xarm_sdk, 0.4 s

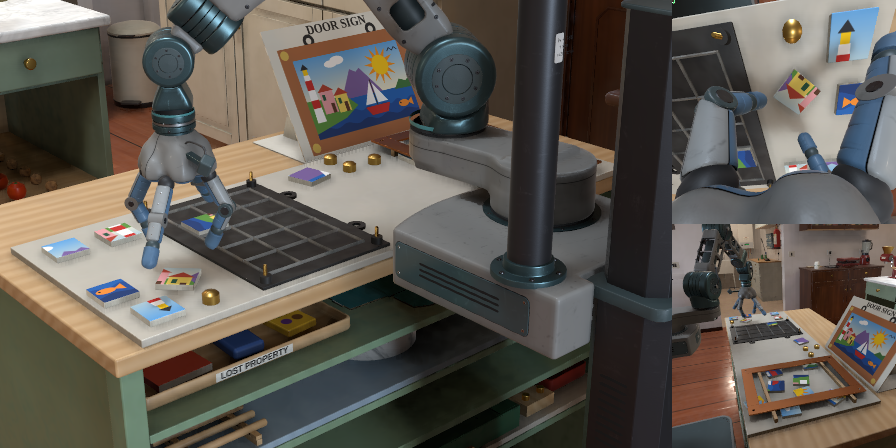R 439 333 872, 0 0 -100, 79 61 0, 67, tips 0 -43 158, 124 0 138, 0 43 157, -124 0 139. Base. Camera -838 1086 1493, 72 -58 -38, -64 -77 -2
arm.set_servo_cartesian([439.3, 333.4, 872.4, 179.8, 0.1, 127.7])
arm.set_gripper_position(354)
arm.move_thumb(0.0, -43.1, 157.5)
arm.move_index(123.9, 0.0, 138.1)
arm.move_middle(0.0, 42.7, 157.1)
arm.move_ring(-123.5, 0.0, 138.6)
base.move(0.0, 0.0, 0.0)

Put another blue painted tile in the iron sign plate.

arm.set_servo_cartesian([415.1, 356.9, 854.1, 180.0, -0.1, 135.9])
arm.set_gripper_position(356)
arm.move_thumb(0.0, -43.1, 157.6)
arm.move_index(124.2, 0.0, 137.9)
arm.move_middle(0.0, 43.3, 157.6)
arm.move_ring(-123.6, 0.0, 138.0)
